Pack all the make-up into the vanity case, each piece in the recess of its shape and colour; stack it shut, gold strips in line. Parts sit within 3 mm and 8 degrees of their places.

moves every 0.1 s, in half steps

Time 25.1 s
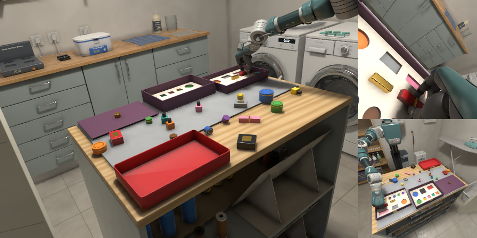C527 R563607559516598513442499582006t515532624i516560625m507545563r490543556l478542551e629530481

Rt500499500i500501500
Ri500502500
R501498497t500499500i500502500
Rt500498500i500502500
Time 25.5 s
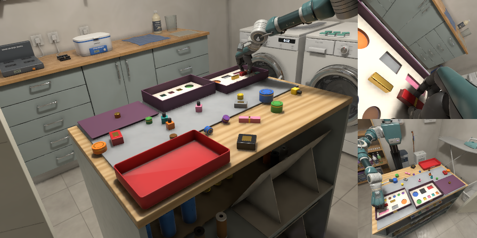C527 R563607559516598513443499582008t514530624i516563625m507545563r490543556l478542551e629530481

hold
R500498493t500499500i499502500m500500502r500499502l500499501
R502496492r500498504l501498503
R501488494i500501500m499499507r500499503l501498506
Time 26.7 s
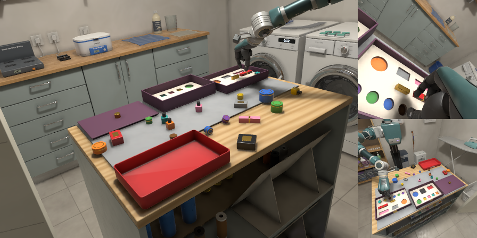C527 R556595535504599512457491590012t515528625i515565625m506544572r490540566l479540559e639517483

R463502391500522519500m500500502l500499501
R464504390502520518500
R464504390504520517500
R463506388505520518500
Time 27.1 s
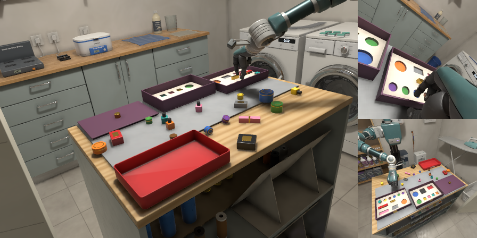C527 R549596513493599514472485595012t515528625i515565625m507544574r490540566l478539560e637517483

R463506388505520518500e458512494
R464506390504520517500
R463506391505522516500
R463506391508522516500
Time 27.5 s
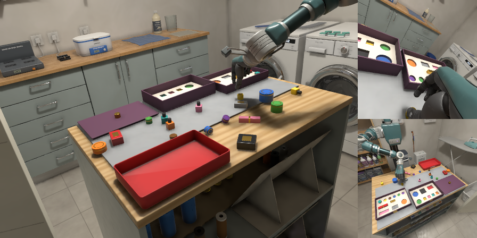C527 R542597491484597519489479597012t515528625i515565625m507544574r490540566l478539560e627521481

R463508388508520516500
R463508388508520516500
R464510390509520513500
R465510394509520513500
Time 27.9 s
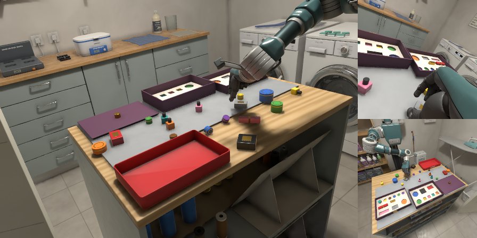C527 R534599469477593528506473596012t515528625i515565625m507544574r490540566l478539560e610528475

R468508402509518513500e417530449
R473510418509516511500e430530450
R479510435507512507500e451542458
R488514460503508505500e475544473
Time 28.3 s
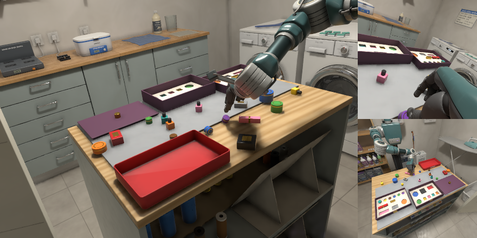C527 R529601454473590535518469593012t515528625i515565625m507544574r490540566l478539560e596536465

R494512480e494534487
R498510494
hold
hold
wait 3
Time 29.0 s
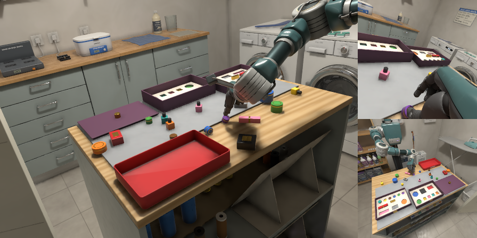C527 R529602453473590535519469593012t515528625i515565625m507544574r490540566l478539560e595540463

R500500500
hold
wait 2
R500506496t500495500i500506500e501512497
R499514491e500526493
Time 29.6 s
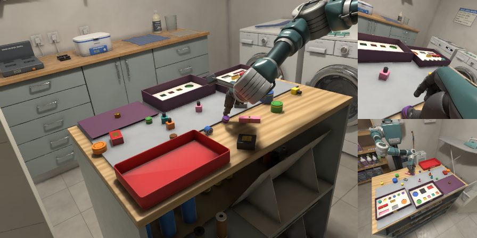C527 R529603453473590535519469593013t515527625i515566625m507544574r490540566l478539560e595541463

R499524491e508538495
R501528494e513544494
R503528501e513540494
R502524503t500499500e512532497
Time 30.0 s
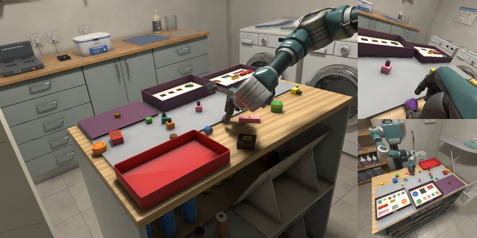C527 R529608452473590535519469593019t515523625i515571625m507544574r490540566l478539560e597549462

R502518503e511524498
R502512503e512520500
Re506512498
hold
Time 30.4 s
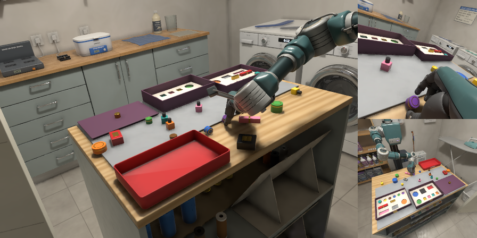C527 R529611453473590535519469593020t515522625i515571625m507544574r490540566l478539560e599553461

R501500497
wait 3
Rt500506500i500495500
Ri500490500
Rt500506500i500490500
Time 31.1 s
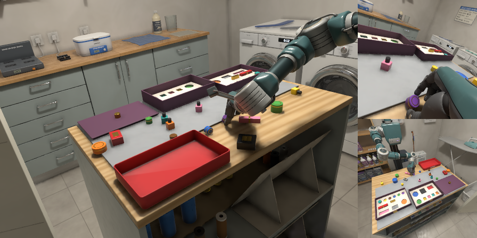C527 R529611453473590535519469593016t515525625i515569625m507544574r490540566l478539560e599553461

Rt500506500i500495500
Rt500502499
Rt500506498i500495498m500500499r500500499l501500499
Rt501509497i502490497m500500497r500500497l501500497
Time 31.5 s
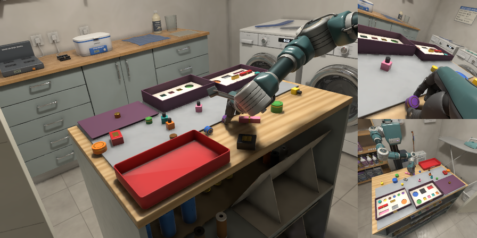C527 R529611453473590535519469593010t515528624i515564626m507544574r490540566l478539560e599553461

Rt501512497i502488496
R501494497m500500497r500500497l501500497
R501484497m500500497r500500497l501501497
R500470504499500498500m500500497e498472511
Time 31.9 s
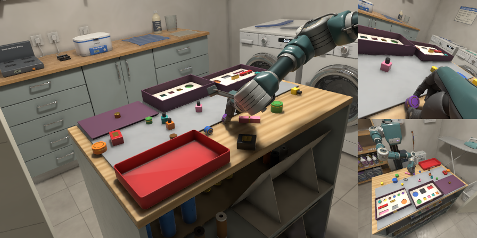C527 R529610453473590535519469593009t515529624i516563625m507544570r490540562l479539556e599552462

R500454514498498497500m500500497r500500497l500500498e497444521
R502444537494496494500m500500497r500500497l500500498e506412534
R508442564488496493500e521390544
R511448588486496490500m500500497r500501498l500501498e542402547
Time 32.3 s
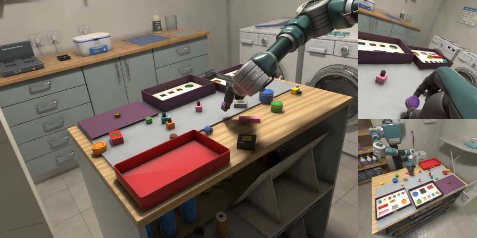C527 R529600460475592531516472595009t515529624i516563625m507544566r490540559l479540553e600536468

R513456601485494488500e560430545
R512466607484492486500e563456538
R513472608484492486500m500501498r500501499l500501499
R514482610484492486500
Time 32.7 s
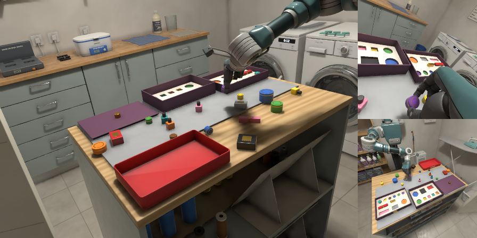C527 R532593482483597519509482598009t515529624i516563625m507544564r490541558l479541552e612525476

R512488611485492488500
R512496611487492487500r499501499l500501499
R512502611487494487500
R511512605487494487500
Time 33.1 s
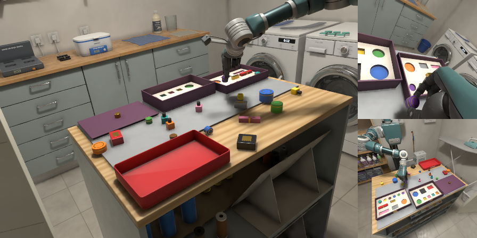C527 R535592505491599508502492600010t515529624i516563625m507545563r490542556l478542551e619523478

R510524596487494487500
R508534576491494489500
R505544549495496492500
R502542522497496495500
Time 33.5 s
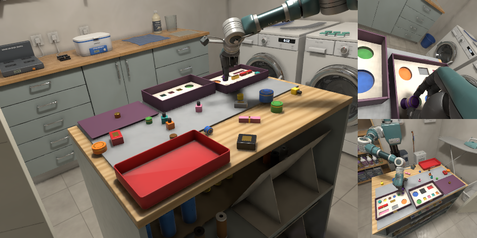C527 R536599522499600500498500600010t515529624i516563625m507545563r490542556l478542551e617527477

R500534504
R501518497
R501508497
hold
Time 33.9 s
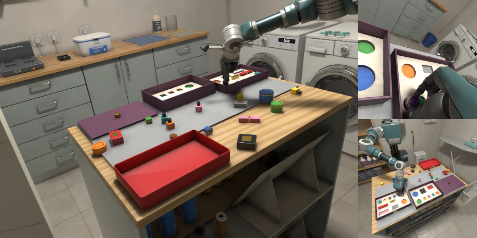C527 R536604522500600500497500600010t515529624i516563625m507545563r490542556l478542551e616530477

R501500497
R500500496
hold
hold
R500498496
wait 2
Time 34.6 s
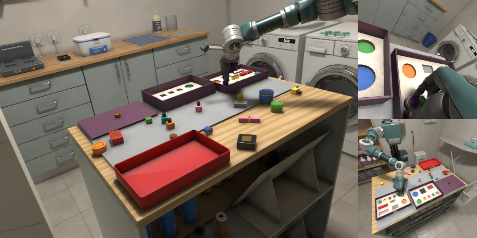C527 R536604522500600500497500600010t515529624i516563625m507545563r490542556l478542551e616530477

hold
R501502497506500498500
R502506499509500496500
R502508499508500497500
R499506498
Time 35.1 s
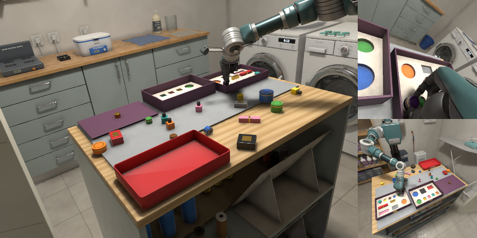C527 R537605523501600504497496600010t515529624i516563625m507545563r490542556l478542551e615530476

R498504494
R497502492
R500502496494500502500
R500502500489500505500
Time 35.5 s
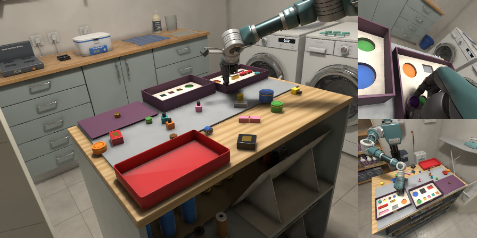C527 R536606522501600503497497600010t515529624i516563625m507545563r490542556l478542551e615531476

R504502502485500507500
R504502502487500506500
hold
hold
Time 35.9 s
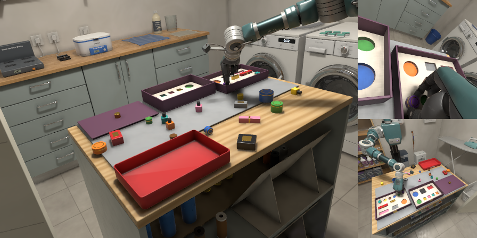C527 R537607523497600495497505600010t515529624i516563625m507545563r490542556l478542551e616532477

hold
Rt501506499i501494499
R501500497t500501500i500499500
Rt500499500i500501500
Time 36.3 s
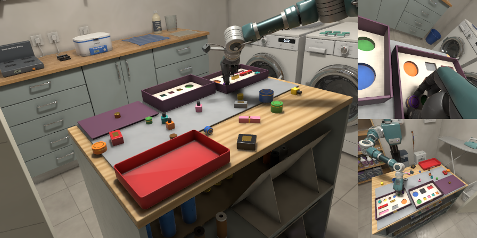C527 R537607523497600495497505600011t515528625i516563626m507545563r490542556l478542551e616532477

Rt500498500i500501500
Rt500498500i500502500
Rt500497500i500503500
Rt500498500
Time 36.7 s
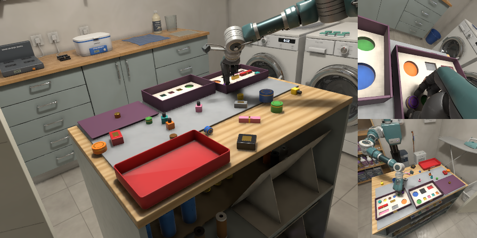C527 R537607523497600495497505600014t515526625i516566626m507545563r490542556l478542551e616532477

Rm500499505r500500503l500498504
Ri500501500m500499506r500499504l500499503
Rm500500506r500499507l501498506
Rm500500503l501500503
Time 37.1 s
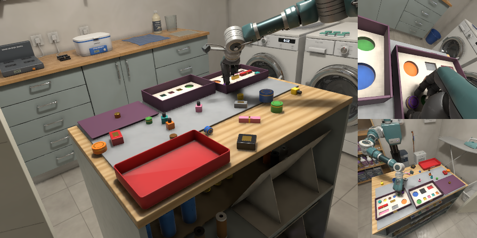C527 R537607523497600495497505600016t515525625i516568626m507544569r490541562l478540555e616532477

R500498496m499500502r500499505l500500503
R498492494m499500502r500500502l500500502
R498484494m500500502r500500502
R502470492i499500500m500500502
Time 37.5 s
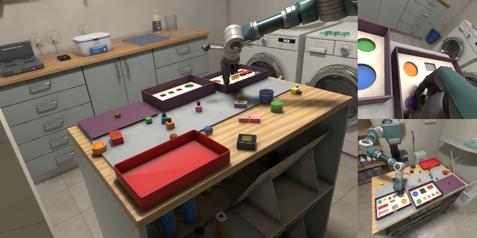C527 R537605522497600495497505600016t515525625i516568626m506544571r490541565l478540558e617531477

R506454487m500500502l501500501
R514450462502500499500m500500502
R527462430503502498500m500500502
R534482409505502497500l500499501
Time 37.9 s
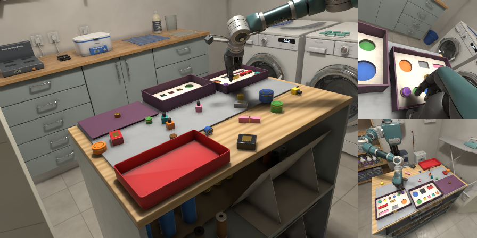C527 R541597513498600497498503600016t515525625i515568626m506544573r490541566l479540559e622525479

R536498405505500497500
R531514416505500497500
R524528434
R514534460501502497500
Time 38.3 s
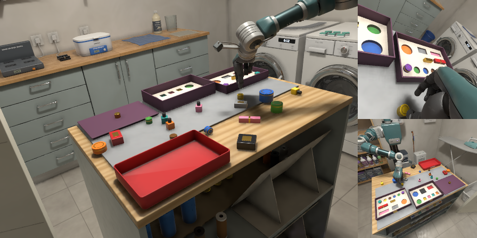C527 R547600498499600500498500600016t515525625i515568626m506544574r490541566l478539559e627524481

R506530480
R502518492
R500508496
hold
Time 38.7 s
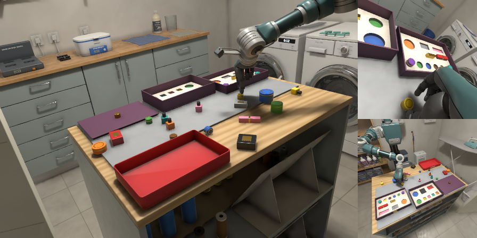C527 R547603497500600500499500600016t515525625i515568626m506544574r490541566l478539559e627526481

hold
hold
R499504498t500498500i500503500
R499510498
R501516497t500498500
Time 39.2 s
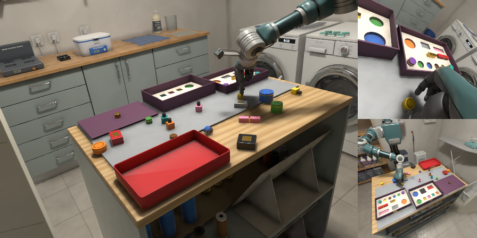C527 R547605497500600500499500600019t515523625i515571626m506544574r490541566l478539559e626527481

R501520497
R501520497
R498516497
R498512497
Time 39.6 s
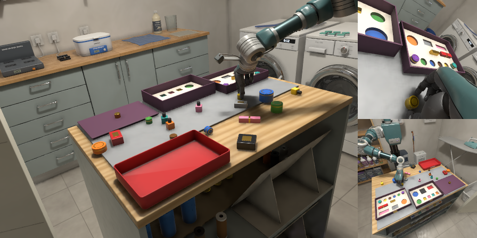C527 R547609497500600500499500600020t515523625i515571626m506544574r490541566l478539559e626529480

R501508497
R501504497
hold
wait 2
Rt500506500i500494500
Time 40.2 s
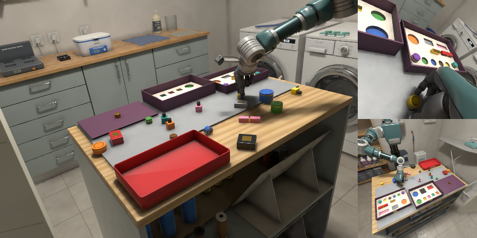C527 R547610497500600500499500600020t515523625i515571626m506544574r490541566l478539559e625530480

hold
Rt500506500i500494500
Rt500505500i500493500
Rt500505500
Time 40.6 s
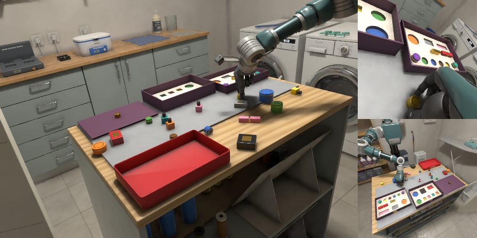C527 R547610497500600500499500600011t515529625i515565626m506544574r490541566l478539559e625530480

Rt500502499i500496499
Rt501506498i501493497m500500499r500500499l501500499
Rt501511497i502489496m500500497r500500497l501500497
R501494497t501512497i502489497
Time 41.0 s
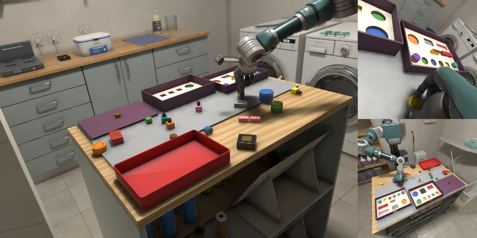C527 R547610497500600500499500600010t515529624i515563625m506544573r490541565l479539559e625530480

R501482497t501513496m500500497r500500497l501500497
R502468503m500500497r500500497l501501497
R507454515i501489497m500500497
R517446537500502500500t501511497i501488496m500500497r500500497l500500498
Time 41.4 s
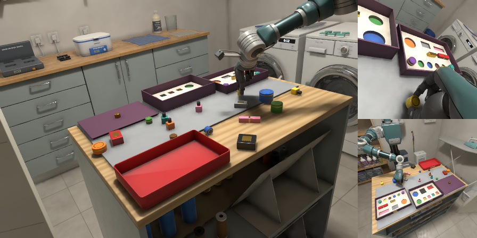C527 R548604498500600500499500600009t515530624i515564626m506544569r490540561l479540555e627526481

R528446565m500500497r500501497l500500498
R538454588500504500500
R545468599500504500500t502511497m500500497r500501497l500501498
R546482604500506500500
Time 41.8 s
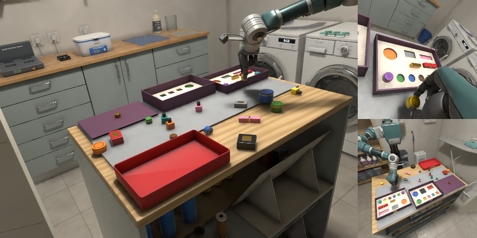C527 R555595515500600499501501600009t515530624i515563625m507544566r490541558l479540552e635522482

R547494606m500500497r500501498l500501499
R545504602502504499500
R543512596502504499500
R534522578
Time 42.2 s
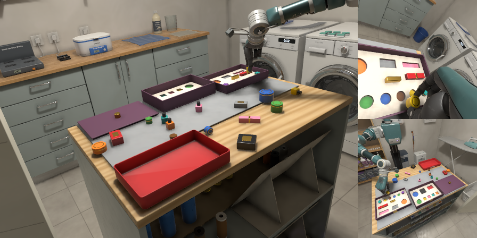C527 R564596537500600499504501600009t515530624i515563625m507544563r490542556l478541551e639523483

R524532556503504501500
R515536531
R508530512
R500520500
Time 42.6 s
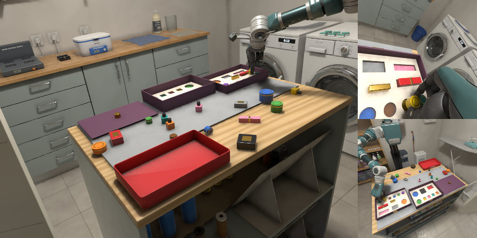C527 R568603546500600500506500600009t515530624i515563625m507544563r490542556l478541551e637528483

hold
hold
hold
R500504496501500487500
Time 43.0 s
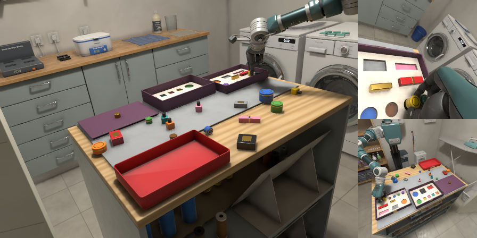C527 R567604546500600500506500600009t515530624i515563625m507544563r490542556l478541551e637529482

R498508497504500476500
R495508496504500481500
R498506497502500492500
R501504497
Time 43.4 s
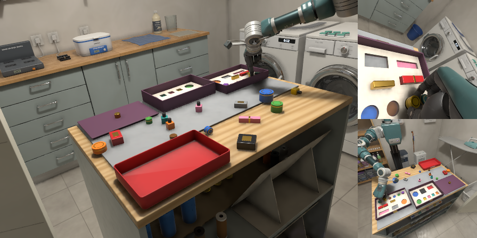C527 R567606546511599502506497600009t515530624i515563625m507544563r490542556l478541551e631529481

R498502497
R498500497500500507500
R500500496500500514500
R505502497498500516500
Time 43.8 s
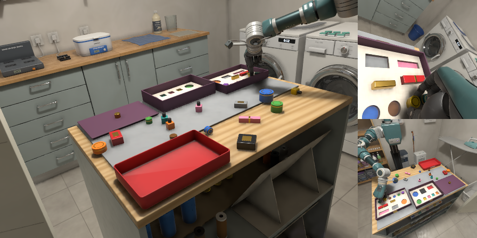C527 R567606546507600502506498600009t515530624i515563625m507544563r490542556l478541551e633530482

R508502497499500513500
R503500498500500507500
R501498497
hold
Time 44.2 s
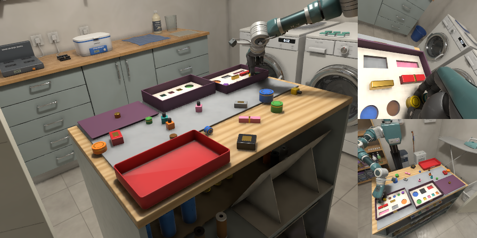C527 R568607546501600501506499600009t515530624i515563625m507544563r490542556l478541551e636530482

hold
Rt500508498i501491498m500501500r500501499l500501500
R501500497t500503499i500497499m500501500r500501500l500501500
Rt500499500i500501500m500499500r500499500l500499500
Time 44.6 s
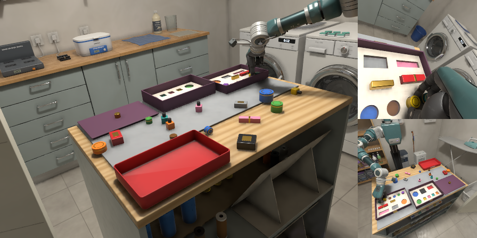C527 R568607546501600501506499600010t515529624i515564626m507545563r490543556l478542551e636530482

Rt500499500i500501500m500499500r500499500l500499500
Rt500498500i500502500
Rt500498500i500502500
Rt500497500i500502500
Rt500498500i500502500m500500503r500499502l501500501
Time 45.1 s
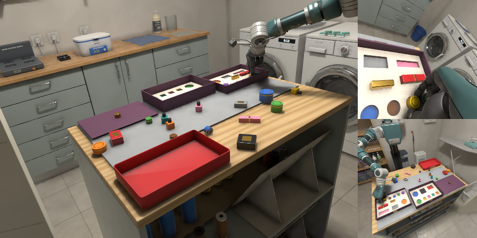C527 R568607546501600501506499600014t515526624i515567626m507544563r490542556l478541551e636530482

Rm500499506r500499506l501499503
Ri500501500r500499505l501499506
hold
R500498496m499501506r500500502
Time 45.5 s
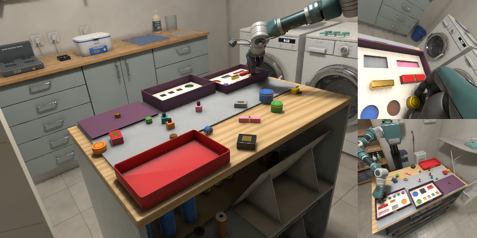C527 R568607546501600501506499600015t515525624i515568626m507543568r490540561l479540556e636530482

R498496494r500500502l500499502
R500488496l500500502
R501478494m500500502r500500502l500500502
R505462492500502504500r500500502
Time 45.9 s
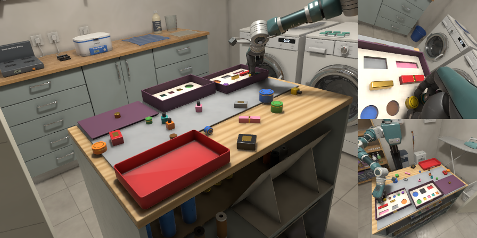C527 R568605546501600501506499600016t515525624i515569626m506544574r491540564l479539559e637529482

R509454485500508507500
R522456471501516513500r500500502
R533468455503522519500
R542480447505526523500
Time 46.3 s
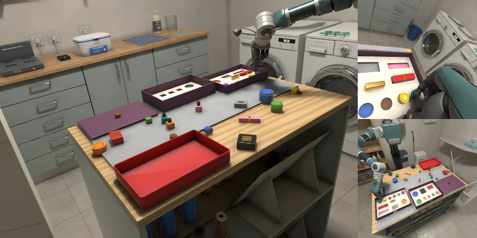C527 R571597541492600503516499599016t515525624i515569626m506543574r491540566l479539559e646524483

R544488443505526523500
R545494440505528523500
R545498440505528523500
R545500440507528522500
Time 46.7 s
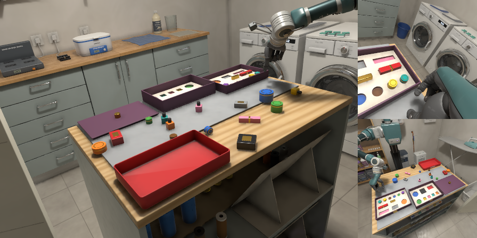C527 R580595530477597510535499594016t515525624i515569626m506543574r491540566l479539559e661524482

R543504441510526522500
R542506440511526521500
R544508439511528521500
R542510440513528520500
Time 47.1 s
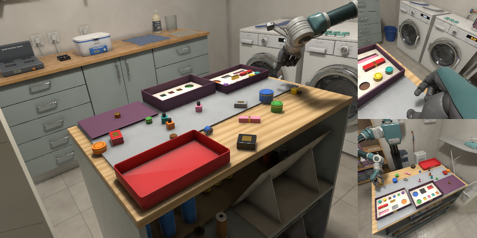C527 R589596518465591523553499585016t515525624i515569626m506543574r491540566l479539559e672528480

R542514440514528517500
R542518440514526517500
R540518441516526518500e513522491
R538520445515526516500
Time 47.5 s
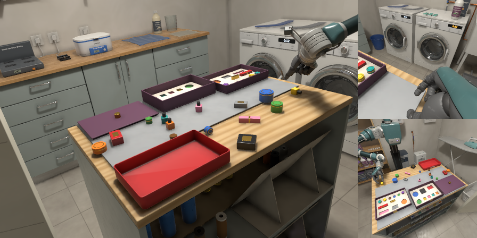C527 R598599507459583539568499573016t515525624i515569626m506543574r491540566l479539559e677533477

R533522448516524514500
R528524458514520510500
R522524467511516510500
R513522480506510506500e490514499
